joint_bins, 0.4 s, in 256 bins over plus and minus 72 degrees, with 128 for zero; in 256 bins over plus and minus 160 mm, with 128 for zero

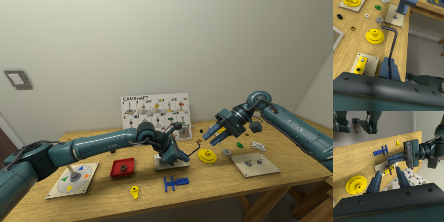R joints 62 52 -44 98 -68 90 -142, 450 -173 1018, -9 68 -72, -9 72 69, 40. L joints 74 26 -80 104 -99 51 -6, 438 -84 932, 11 -70 -71, -99 -16 0, 5. Torso joints 357. Base. Camera 121 -1 1314, 89 -1 -46, -1 -100 0

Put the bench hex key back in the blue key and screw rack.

141 131 127 128 127 144 139 211 133 128 126 130 129 137 131 11 128 128 128 128
